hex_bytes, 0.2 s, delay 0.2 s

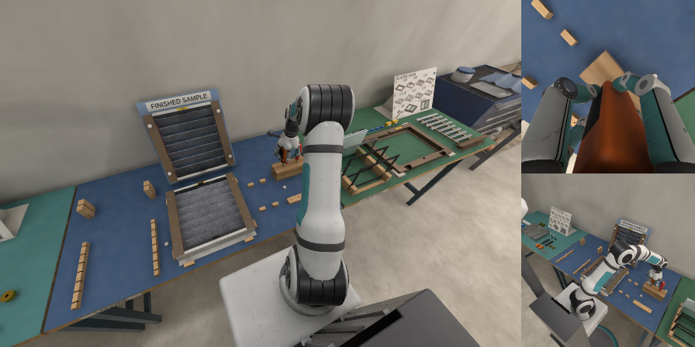R 126 697 698, -6 100 3, 95 5 30, 38, tips 0 -28 146, 29 -17 147, 18 20 144, -7 25 143, -18 3 142. Base. Camera 846, 0 77 64, 100 0 0

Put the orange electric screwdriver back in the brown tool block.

8007FE812800800800DA1800800800800800800800800800800800800800800800800800800
